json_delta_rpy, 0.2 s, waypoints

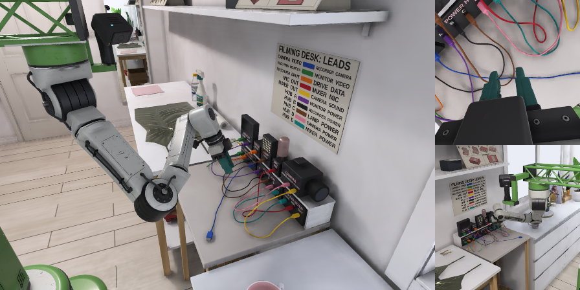R 799 -40 939, 36 -21 -91, -50 -87 0, 27. Base. Camera 473 -799 1492, 30 82 -48, 94 -35 -1

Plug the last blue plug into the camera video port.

{"arm": {"position": {"x": -18.7, "y": -48.1, "z": -3.2}, "rotation": {"roll": 1.9, "pitch": 3.6, "yaw": -14.0}}, "base": {"forward": 0.4, "left": 0.2, "turn_left": 0.0}}
